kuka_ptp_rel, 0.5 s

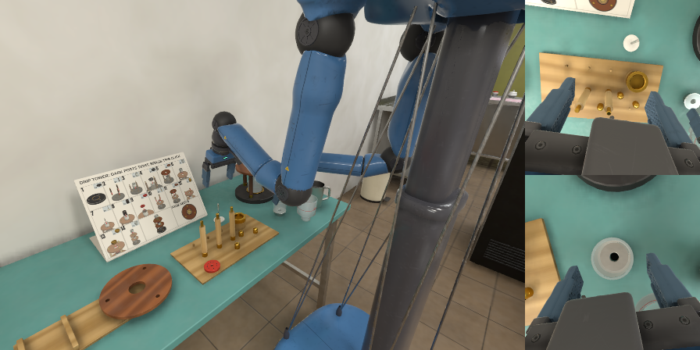R joints -33 -6 95 -13 -67 32, 436 -37 91, 42 3 -91, 7 -100 0, 84. L joints 5 2 116 0 -104 -2, 483 251 245, 26 2 -97, 6 -100 0, 93. Torso joints 759. Base. Camera -312 683 662, 71 -57 -41, -62 -78 1

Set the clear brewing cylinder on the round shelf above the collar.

R: PTP_REL {A1 1.36, A2 3.15, A3 -9.54, A4 -0.17, A5 6.57, A6 0.12}
L: PTP_REL {A1 -0.03, A2 -0.08, A3 0.15, A4 -0.02, A5 -0.03, A6 0.02}
